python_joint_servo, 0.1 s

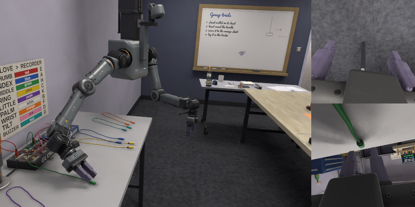R joints 170 108 131 26 41 50 -71, 297 -843 834, 82 2 -57, -3 100 0, 26. L joints 15 -7 -23 80 1 -97 23, 489 49 746, 0 0 -100, 0 -100 0, 94. Torso joints 416. Base. Camera 880 -1548 1436, -38 88 -29, 91 41 5
right.servo_j([2.967, 1.892, 2.284, 0.449, 0.709, 0.870, -1.247])
right.gripper.move(0.026)
left.servo_j([0.270, -0.116, -0.401, 1.393, 0.011, -1.687, 0.406])
left.gripper.move(0.094)
torso.move(0.416)
base.move(0.000, 0.000, 0.000)

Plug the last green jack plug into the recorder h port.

right.servo_j([2.984, 1.919, 2.321, 0.431, 0.639, 0.892, -1.318])
left.servo_j([0.271, -0.117, -0.401, 1.392, 0.011, -1.686, 0.406])
